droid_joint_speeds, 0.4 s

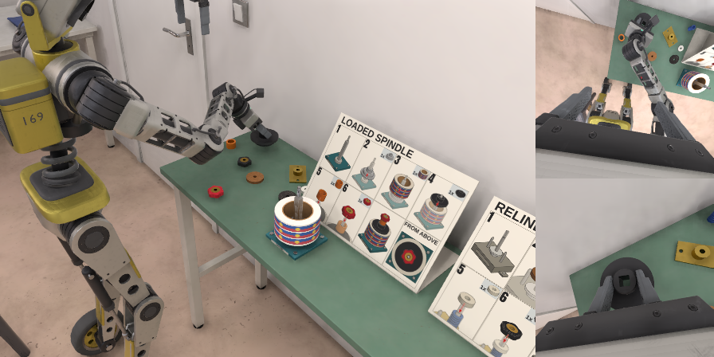R joints 49 3 -56 65 5 -75 -115, 617 -56 79, 62 -16 -77, -25 -97 0, 40. L joints 129 7 -95 73 -53 101 -112, 404 -12 471, 0 0 -100, 0 -100 0, 110. Torso joints 473. Base. Camera -264 -1153 893, 51 63 -58, 78 -63 0

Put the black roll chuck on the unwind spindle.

[0.02, 0.01, 0.01, 0.04, 0.02, -0.05, -0.01, 0.73, 0.00, 0.00, 0.00, 0.00, 0.00, 0.00, 0.00, 0.00, 0.000, 0.000, 0.000, 0.000]
